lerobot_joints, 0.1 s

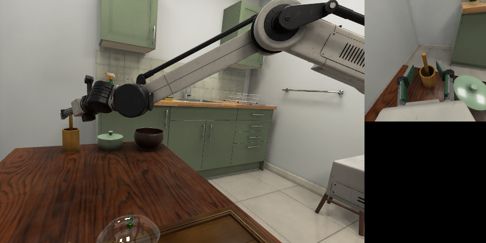R joints -56 71 120 -55 39 -120, 730 824 900, 86 37 -36, 40 -92 2, 60. Torso joints 280. Base. Camera -81 771 1032, 88 -45 -17, -44 -89 8
{"j1.pos": -56.5, "j2.pos": 71.4, "j3.pos": 120.3, "j4.pos": -55.2, "j5.pos": 38.8, "j6.pos": -119.6, "grip.pos": 47, "t1.pos": 280.0, "forward.pos": 0.0, "left.pos": 0.0, "turn_left.pos": 0.0}

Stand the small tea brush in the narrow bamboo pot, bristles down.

{"j1.pos": -57.8, "j2.pos": 65.0, "j3.pos": 123.4, "j4.pos": -56.0, "j5.pos": 40.1, "j6.pos": -118.4, "grip.pos": 47, "t1.pos": 280.0, "forward.pos": 0.0, "left.pos": 0.0, "turn_left.pos": 0.0}
